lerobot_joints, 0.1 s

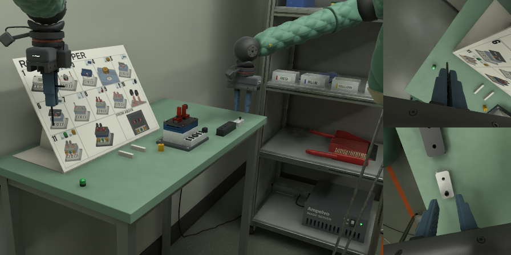R joints 79 34 -104 104 -105 72 -40, 706 -71 854, 0 0 -100, 92 39 0, 28. L joints 68 86 -80 109 84 -79 70, 617 627 992, 0 0 -100, 73 -68 0, 3. Torso joints 777. Base. Camera -243 906 1224, 74 -59 -32, -61 -79 4
{"right_j1.pos": 78.5, "right_j2.pos": 34.3, "right_j3.pos": -104.0, "right_j4.pos": 104.0, "right_j5.pos": -105.2, "right_j6.pos": 72.4, "right_j7.pos": -39.7, "right_grip.pos": 26, "left_j1.pos": 67.8, "left_j2.pos": 85.9, "left_j3.pos": -79.8, "left_j4.pos": 108.5, "left_j5.pos": 84.1, "left_j6.pos": -78.8, "left_j7.pos": 70.1, "left_grip.pos": 3, "t1.pos": 776.9, "forward.pos": 0.0, "left.pos": 0.0, "turn_left.pos": 0.0}

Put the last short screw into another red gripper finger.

{"right_j1.pos": 78.1, "right_j2.pos": 34.1, "right_j3.pos": -104.1, "right_j4.pos": 103.7, "right_j5.pos": -105.5, "right_j6.pos": 72.1, "right_j7.pos": -39.7, "right_grip.pos": 26, "left_j1.pos": 67.8, "left_j2.pos": 85.9, "left_j3.pos": -79.8, "left_j4.pos": 108.5, "left_j5.pos": 84.1, "left_j6.pos": -78.8, "left_j7.pos": 70.1, "left_grip.pos": 0, "t1.pos": 776.8, "forward.pos": 0.0, "left.pos": 0.0, "turn_left.pos": 0.0}
